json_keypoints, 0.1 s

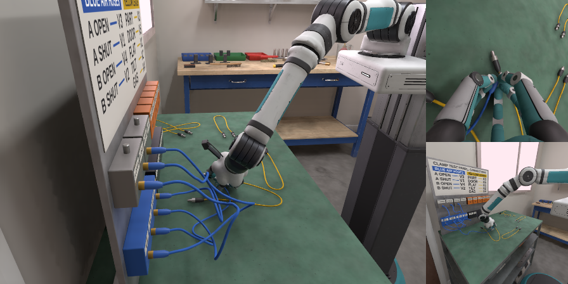R 615 267 25, 22 -63 -74, -97 -9 -21, 13, tips 0 -13 147, 13 -4 146, 7 10 146, -8 15 148, -15 -8 148. Base. Camera 638 1001 520, 1 -90 -45, -100 -1 1
{"arm": {"points": [588.5, 343.0, 114.3, 630.5, 268.6, 28.4, 598.6, 265.7, 21.6], "thumb": [0.0, -13.4, 146.6], "index": [13.5, -4.3, 146.4], "middle": [7.1, 10.3, 146.2], "ring": [-7.5, 15.4, 147.9], "little": [-14.8, -8.0, 147.7]}, "base": [0.0, 0.0, 0.000]}

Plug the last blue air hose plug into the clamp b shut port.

{"arm": {"points": [587.9, 341.7, 120.4, 639.3, 268.4, 36.5, 588.7, 263.7, 25.7], "thumb": [0.0, -25.1, 146.5], "index": [23.7, -7.9, 146.9], "middle": [15.2, 20.3, 147.1], "ring": [-18.7, 20.4, 145.8], "little": [-27.5, -5.5, 145.7]}}
